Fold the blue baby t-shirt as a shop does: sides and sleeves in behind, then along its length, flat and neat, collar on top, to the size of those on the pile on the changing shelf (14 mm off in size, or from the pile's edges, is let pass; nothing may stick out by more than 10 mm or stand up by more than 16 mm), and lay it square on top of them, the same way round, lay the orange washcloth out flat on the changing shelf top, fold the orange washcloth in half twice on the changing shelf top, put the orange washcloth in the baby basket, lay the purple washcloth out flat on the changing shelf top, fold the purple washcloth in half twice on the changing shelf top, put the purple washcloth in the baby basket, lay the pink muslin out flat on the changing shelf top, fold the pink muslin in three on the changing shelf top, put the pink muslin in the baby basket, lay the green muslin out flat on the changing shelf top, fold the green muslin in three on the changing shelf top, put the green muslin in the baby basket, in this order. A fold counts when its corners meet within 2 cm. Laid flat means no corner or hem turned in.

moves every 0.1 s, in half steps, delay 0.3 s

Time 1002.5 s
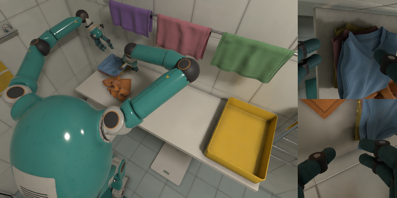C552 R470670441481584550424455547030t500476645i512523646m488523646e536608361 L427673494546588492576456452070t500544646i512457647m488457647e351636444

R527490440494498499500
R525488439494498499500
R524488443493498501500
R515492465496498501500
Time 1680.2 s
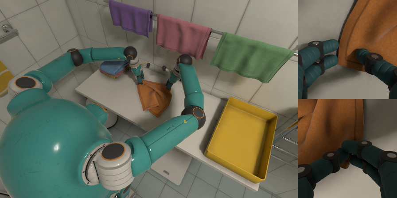C552 R528689419476595519543493590000t500494643i512501643m488510646e540639334 L485697439519598509508507401020t500519645i512482646m488481646e399644432

L500502500i500509497m500509497
L500500497t500493498i500506498m500507498
Lt500495499i500505499
L500500497t500494498m500505499
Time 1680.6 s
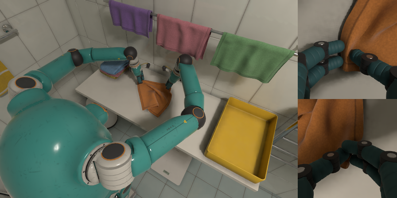C552 R528689419476595519543493590000t500494643i512501643m488510646e540639334 L485697439519598509509508401002t500509641i512490643m488490643e399644432

Li500506499
Lt500493498m500506499
L500500497i500507498
Lt500492497m500507498
Li500508497
Lt500491496m500508497
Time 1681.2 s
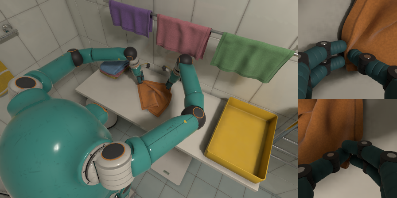C552 R528689419476595519543493590000t500494643i512501643m488510646e540639334 L485697439519598509509508401001t500509642i512491645m488490644e399644432

L500500497
hold
hold
L500502500
hold
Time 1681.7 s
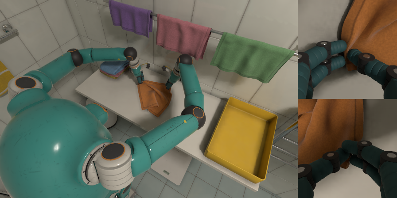C552 R528689419476595519543493590000t500494643i512501643m488510646e540639334 L485697438519598509508508401001t500509643i512491645m488491645e399644432

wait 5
L500502500
hold
hold
L498490497
L496478495
L496472495
L498472494
L498472494
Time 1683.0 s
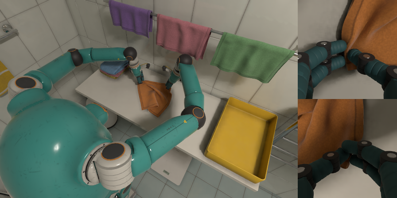C552 R528689419476595519543493590000t500494643i512501643m488510646e540639334 L485695438519598509509508401001t500509643i512491645m488491645e399643432

L499474496
L498484497e502500499
hold
hold
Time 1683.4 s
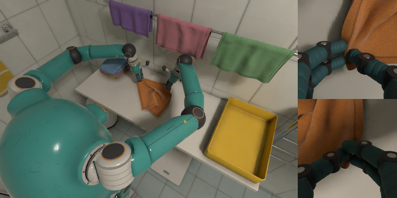C552 R528689419476595519543493590000t500494643i512501643m488510646e540639334 L484689436519598509508508401001t500509643i512491645m488491645e398640433

hold
R492476481503502495500 L492478486502510499500
R483452462507506489500 L483452472503518498500
R478440453507508487500 L479440468505520496500
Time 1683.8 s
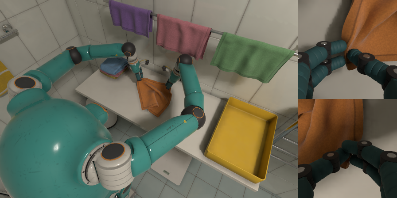C552 R528689419476595519543493590000t500494643i512501643m488510646e540639334 L484689436519598509508508401001t500509643i512491645m488491645e398641432

R478444453507508487500e527482460 L478444469503520495500
R479444458507508487500 L478446472502520496500
R480446459507506487500 L480444472503520498500i500508497
R482442461505506491500 L484440474508522497500
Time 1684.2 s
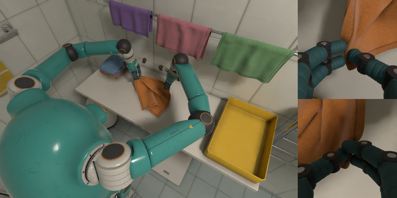C552 R524678410487596525547484587000t500494643i512501643m488510646e547635324 L480677430523597509495511401001t500509643i512491645m488491645e393636434

R483442462503506498500 L483442475509522498500
R483444465503506500500 L484444477510522500500
R483444465503506500500 L485444478510524500500
R484442467504508499500 L485444478510524500500
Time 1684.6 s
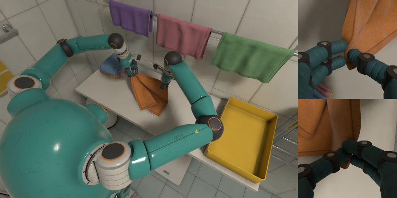C552 R520667403495595530549477584000t500494643i512501643m488510646e550630319 L476667425527596510481515403000t500509643i512491645m488491645e390632436

R484442467504506499500 L485442478512522498500i500508497
R485442468504506499500 L485442478510522497500
R486444470503506500500 L485442478509522498500
R486442473502504499500 L485442478506514501500
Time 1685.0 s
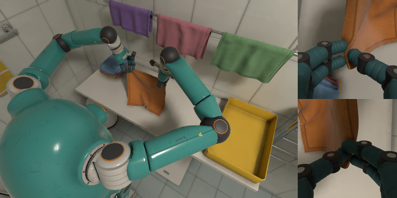C552 R516653395497594534554473580000t500494643i512501643m488510646e552623314 L472653420530594513463524410000t500509643i512492645m488491645e388623436

R486442473 L487442477503504500500e498454497
R487442474 L486444476e493444495
R487442474500500500500 L484442477502500499500e495450494
R487444477 L485442478e497454492
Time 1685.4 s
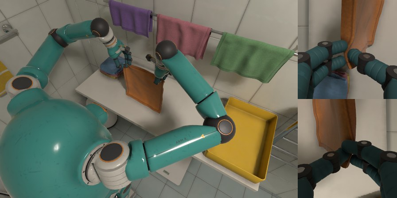C552 R513642390499593536556471578000t500494643i512501643m488510646e553618312 L470642416532594514454529416000t500509643i512492645m488491645e388618436

R489446480502500499500 L488444479e490446490
R494466489 L493466488e491458492
R499490496
hold
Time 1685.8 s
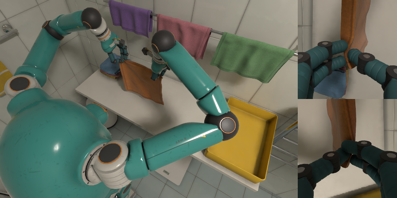C552 R510630384499593536556470577000t500494643i512501643m488510646e552611312 L467629411533593516455530416000t500509643i512492645m488491645e387607435

L500498500
hold
R499500498
hold
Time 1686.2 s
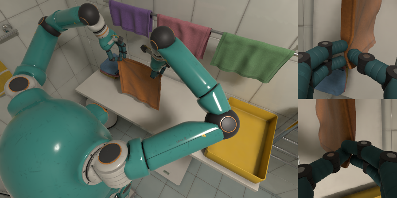C552 R510627384499593537556470577000t500494643i512501643m488510646e552608312 L466627410533593515455530416000t500509643i512492645m488491645e386602434

hold
hold
R493506488498500501500 L493506488
R486512476 L484512477498500501500
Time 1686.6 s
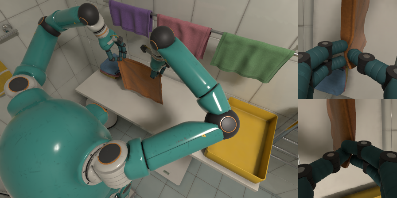C552 R510627383499593537556470577000t500494643i512501643m488510646e552608312 L466627410533593515455530416000t500509643i512492645m488491645e386601434

R482516468498500501500 L479516471
R482518468497500502500 L481518469497500502500
R483522470 L482522471
R483524470496500501500 L482524471496502501500
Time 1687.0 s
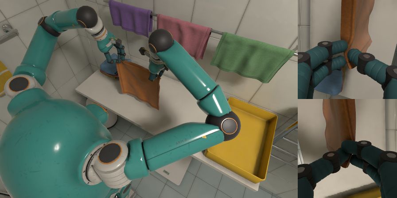C552 R507629379499593536556471578000t500494643i512501643m488510646e552609310 L463629405532593515455529416000t500509643i512492645m488491645e385602434

R482526468496498501500 L481526469496502501500
R479528468495498504500 L479528468495500504500
R483530472495500504500 L482530471495500504500
R488530479497500502500 L488532479497502502500
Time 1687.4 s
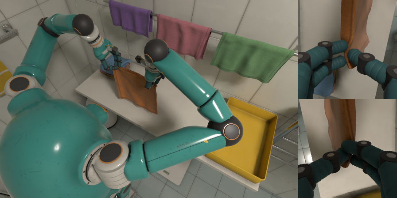C552 R503634373498594534556473579000t500494643i512500643m488510646e554611306 L459634399532594512454527415000t500509643i512492645m488492645e384604434

R499530496 L498532497
R507530512502500499500 L507530512502500499500
R514530524503500498500 L514528524503498498500
R518526529503502498500 L517526530504498499500
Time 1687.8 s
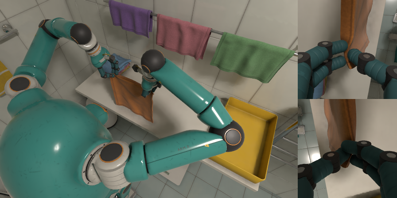C552 R500640368496595532556476579000t500494643i512500643m488510646e554613304 L456640395530595510453524415000t500509643i512492645m488492645e384606435

R518526529503502498500 L517528530504500499500
R517526528505500496500 L517526528505500496500
R516528526506500498500 L516528526
R516528526504502499500 L516526526505498496500
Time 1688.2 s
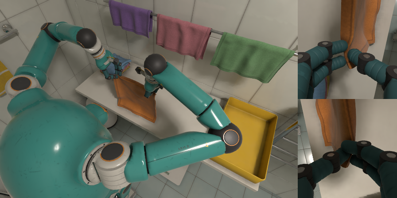C552 R504646373497594534556474578000t500494643i512500643m488510646e555617305 L460646400531594513454527415000t500509643i512492645m488492645e383610436

R516528526503502498500 L516526526
R516528526505502496500 L514528527506500498500
R518526526 L514530527506500498500
R518528526503502498500 L517528528505498496500
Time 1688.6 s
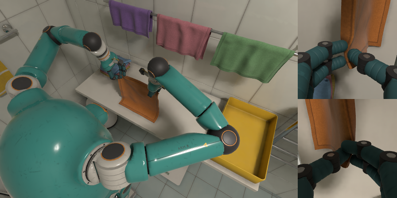C552 R508653380499593537556470577000t500494643i512500643m488510646e555622306 L464652406533593516455530416000t500509643i512492645m488492645e382615436

R517530528505500496500 L517530528503498498500
R517530528506500498500 L517530528503500498500
R517532528506502498500 L517530528505500496500
R518532526 L515532529
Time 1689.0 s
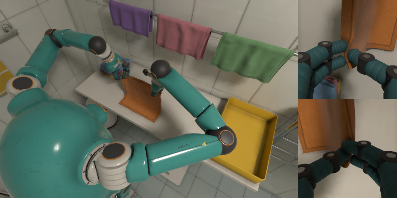C552 R511659386502592539556466576000t500494643i512500643m488510646e554626307 L467659412535592519456534416000t500509643i512492645m488492645e382619437

R517532528503502498500 L515532529504498499500
R518532529505502496500 L517532528506498498500
R518532529 L517532528
R518530526504500499500 L515532529505500496500
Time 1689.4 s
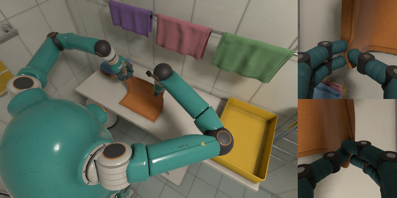C552 R515665391503591542556464575000t500494643i512500643m488510646e554630307 L471665418536591521457536417000t500509643i512492645m488492645e382623437

R517532528504500499500 L515534529503500498500
R517532528 L517532528
R517532528 L517532528
R517534528 L515532529
